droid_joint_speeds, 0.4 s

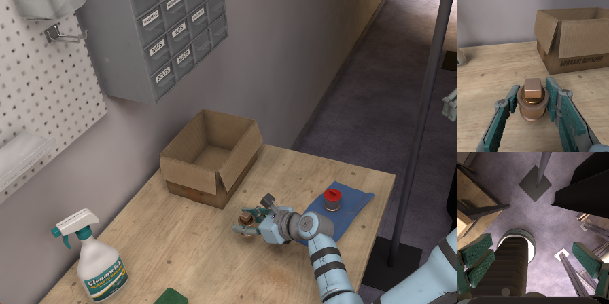R joints 70 0 45 0 -115 0, 553 -212 1054, 0 0 -100, 0 -100 0, 120. L joints -1 43 105 -4 -57 -125, 471 504 981, 73 49 -47, 56 -83 0, 42. Torso joints 417. Camera -279 694 1855, 75 -17 -64, -30 -95 -10

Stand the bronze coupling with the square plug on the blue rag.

[0.00, 0.00, -0.01, 0.00, 0.01, 0.00, 0.00, -0.08, -0.64, 0.50, -0.37, -0.27, -0.42, 0.73, 0.000]
